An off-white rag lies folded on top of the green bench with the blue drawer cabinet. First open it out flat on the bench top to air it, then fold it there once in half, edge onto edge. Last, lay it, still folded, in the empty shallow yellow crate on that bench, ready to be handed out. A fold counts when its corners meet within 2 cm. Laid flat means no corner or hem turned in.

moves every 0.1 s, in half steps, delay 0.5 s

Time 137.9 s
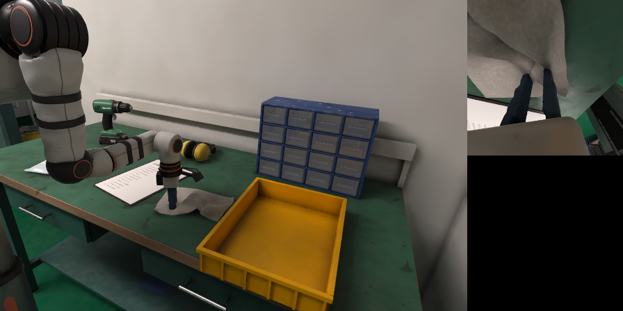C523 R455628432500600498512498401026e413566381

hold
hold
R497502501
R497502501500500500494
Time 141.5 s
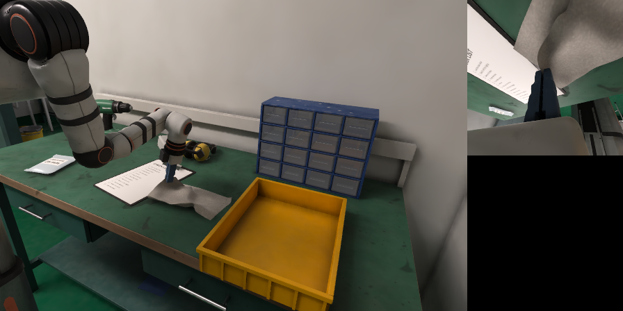C523 R447616456477597511552521417002e418564397

R503520525499512502500
R502514513
R498504503501502498500
hold
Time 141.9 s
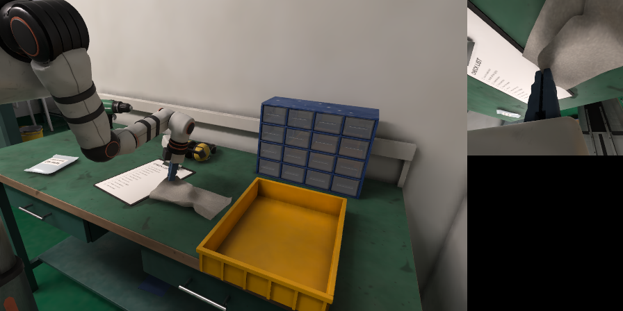C523 R448619464476596510543520412002e421562405

hold
hold
hold
R500500500500500500528
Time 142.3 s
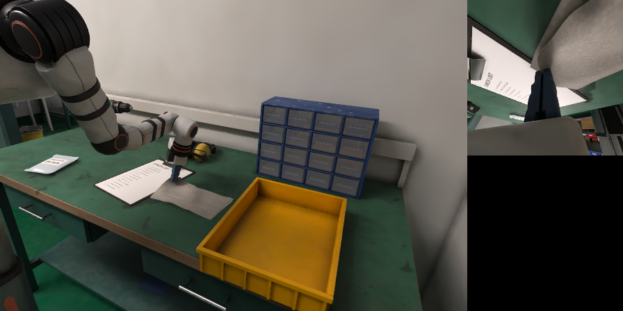C523 R449622468475596511536520409002e423560408

hold
hold
hold
hold
hold
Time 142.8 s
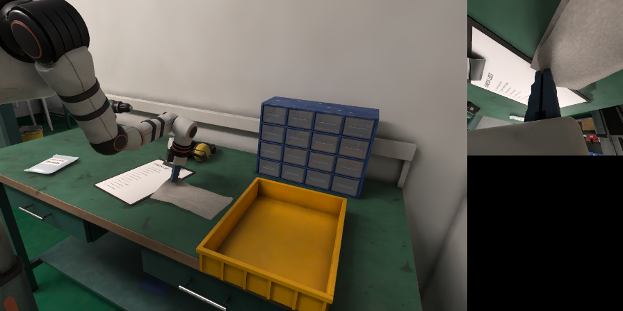C523 R449622468475596511536519409002e423560408

R506478494498502496500
R518440485494506491500
R529430475489524491500
R539452467485552493500
R541476464483570497504
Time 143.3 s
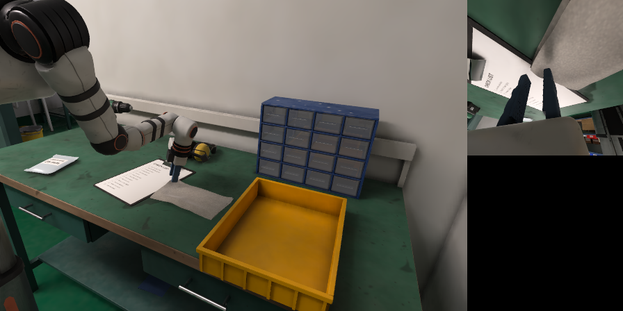C523 R449622468475596511536520409030e423560408

R541486464484576500500
R537492466484576500509
R534496467487576499500
R533500469488576497506
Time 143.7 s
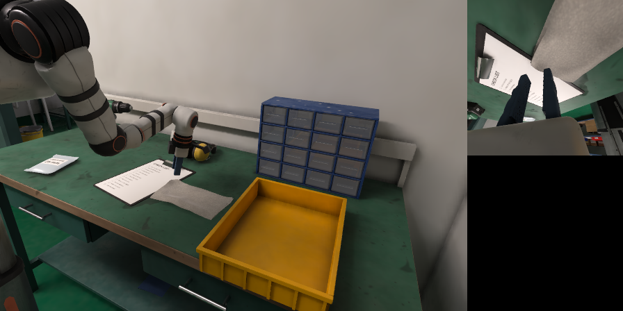C523 R454611464482598509524513404030e424561406

R532502470488576497500
R532504470489576498505
R534506471489578498500
R530508474489578498504
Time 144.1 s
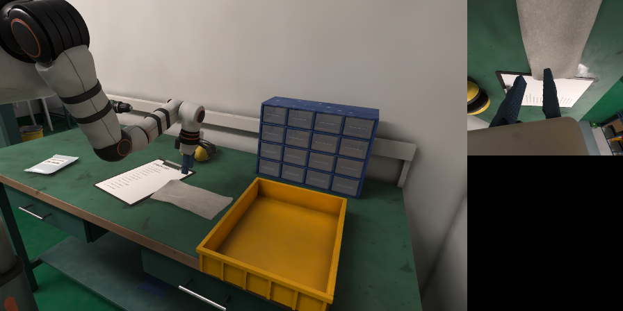C523 R463609457486599506467501406039e429563400

R527510474490576497500
R526512476491576495500
R526512476491576495500
R521514480494576494500
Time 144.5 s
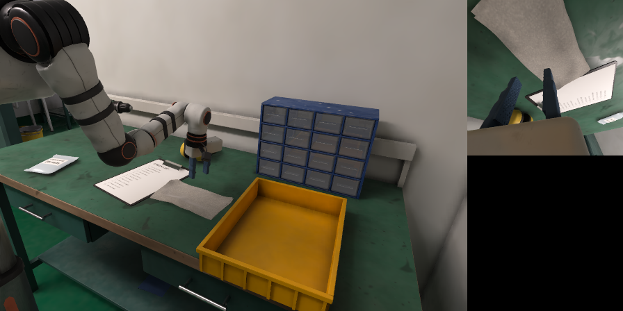C523 R471610450490599505420495441050e434563395

R517520484495576492500
R509518489494558494500
R503508495497528498500
hold
